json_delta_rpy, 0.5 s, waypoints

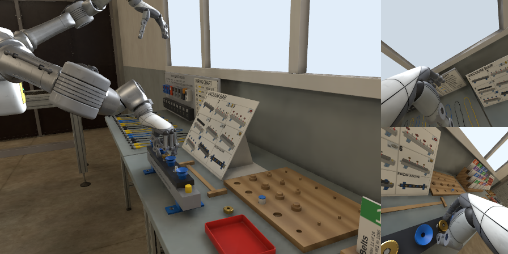R 497 -417 95, 0 0 -100, 48 -88 0, 21, tips 14 25 134, 16 77 135, 7 47 80, -11 43 71. L 674 -29 506, 0 0 -100, -100 0 0, 104, tips 9 10 133, 25 -112 135, 6 -113 135, -11 -113 131. Camera 85 -1242 415, 51 82 -24, 84 -54 -5

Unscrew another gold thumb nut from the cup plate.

{"right": {"position": {"x": -0.3, "y": 0.1, "z": -0.2}, "rotation": {"roll": 0.0, "pitch": 0.1, "yaw": 0.1}, "grip": 0.10, "thumb": {"thumb_x": 1.3, "thumb_y": 7.4, "thumb_z": 0.7}, "index": {"index_x": 0.1, "index_y": -6.7, "index_z": 0.3}, "middle": {"middle_x": 0.0, "middle_y": 0.1, "middle_z": 0.2}, "ring": {"ring_x": 0.0, "ring_y": 0.3, "ring_z": -0.4}}, "left": {"position": {"x": 0.1, "y": 0.0, "z": 0.1}}}
